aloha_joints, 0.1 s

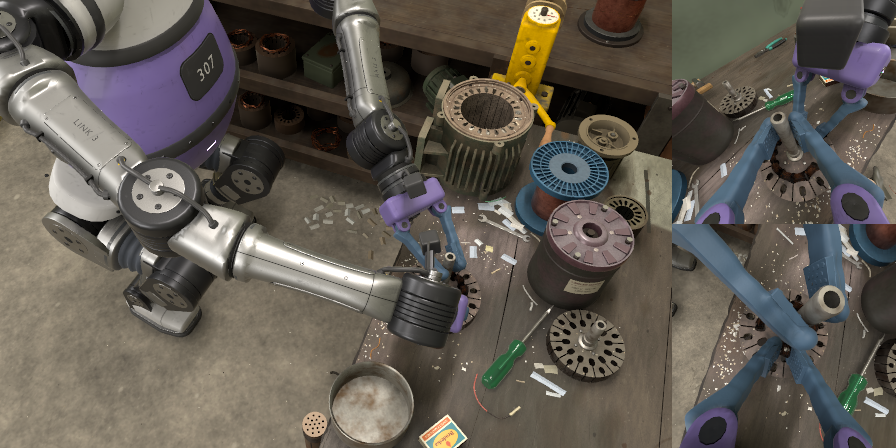R joints 80 23 -81 28 -65 81 -93, 680 -252 41, 2 55 -84, 100 4 5, 8. L joints 79 -14 -98 46 30 -27 63, 680 -220 93, 73 -55 -42, -60 -80 0, 14. Torso joints 17. Camera 705 -683 794, -23 54 -81, 93 38 -1
[1.381, -0.250, -1.706, 0.795, 0.526, -0.466, 1.104, 0.14, 1.391, 0.401, -1.410, 0.483, -1.143, 1.421, -1.626, 0.08, 0.017]

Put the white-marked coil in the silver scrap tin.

[1.381, -0.248, -1.706, 0.798, 0.525, -0.469, 1.105, 0.08, 1.398, 0.402, -1.409, 0.475, -1.142, 1.430, -1.630, 0.07, 0.017]
